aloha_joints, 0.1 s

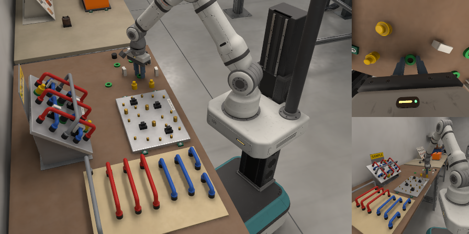R joints 68 32 107 0 41 -77, 255 -479 12, 0 0 -100, 17 -99 0, 29. Torso joints 453. Base. Camera 1025 783 978, -47 -60 -64, -79 62 0
[1.182, 0.554, 1.862, -0.008, 0.723, -1.350, 0.27, 0.453, 0.000, 0.000, 0.000]

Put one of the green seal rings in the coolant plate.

[1.159, 0.481, 1.904, -0.008, 0.754, -1.353, 0.26, 0.453, 0.000, 0.000, 0.000]
